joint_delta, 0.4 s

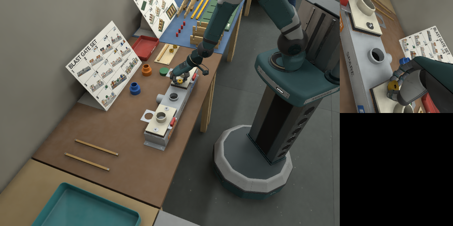R joints 32 32 131 -21 -20, 458 -248 922, -6 -20 -98, 96 -29 0, 20, tips 14 29 124, 25 63 125, 4 64 124. Torso joints 705. Base. Camera 843 594 1801, -22 -59 -78, -91 40 -4

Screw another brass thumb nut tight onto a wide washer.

R515499489529670485t506536483i496482493m501482491 B500500500
